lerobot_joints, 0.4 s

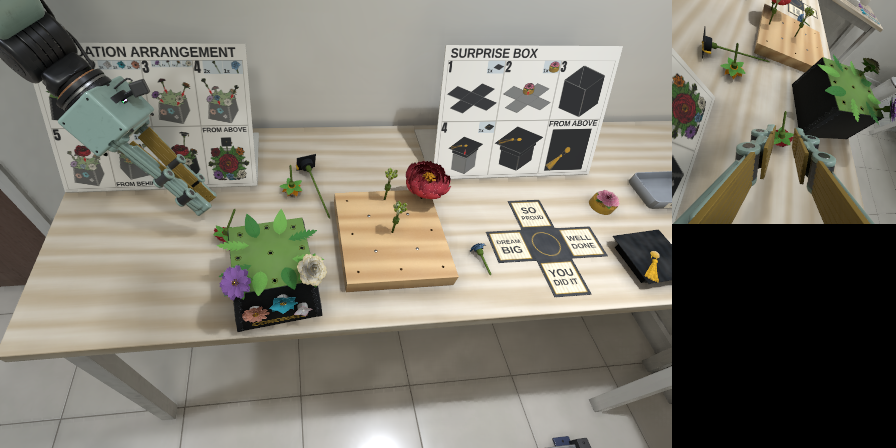R joints -25 56 114 -73 46 -43, 719 68 97, 20 -66 -72, -72 -60 34, 29. Torso joints 244. Base. Camera 486 -419 671, 50 34 -80, 63 -77 6
{"j1.pos": -25.2, "j2.pos": 56.1, "j3.pos": 114.5, "j4.pos": -72.6, "j5.pos": 45.9, "j6.pos": -42.8, "grip.pos": 16, "t1.pos": 244.4, "forward.pos": 0.0, "left.pos": 0.0, "turn_left.pos": 0.0}

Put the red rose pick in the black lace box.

{"j1.pos": -24.2, "j2.pos": 57.3, "j3.pos": 113.9, "j4.pos": -74.0, "j5.pos": 45.7, "j6.pos": -42.1, "grip.pos": 16, "t1.pos": 244.3, "forward.pos": 0.0, "left.pos": -0.1, "turn_left.pos": 0.0}
